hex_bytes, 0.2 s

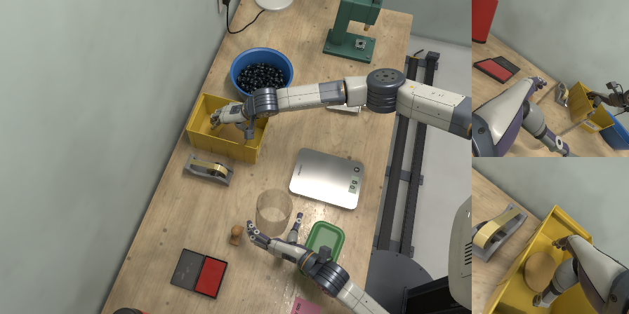R -39 1119 645, 0 100 0, -95 0 32, 96, tips 15 -19 119, 21 111 122, 4 113 122, -13 114 118, -27 109 99. L 85 1071 332, -16 26 95, 99 0 16, 96, tips 15 26 115, 21 -120 115, 4 -120 117, -12 -121 113, -28 -117 92. Camera 1185, -2 90 44, 100 2 0

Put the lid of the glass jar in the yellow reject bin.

7F17FC6E08008008000058008008008008008008008008008008008008008008007FF7FB73880080080000E800800800800800800800800800800800800800800800
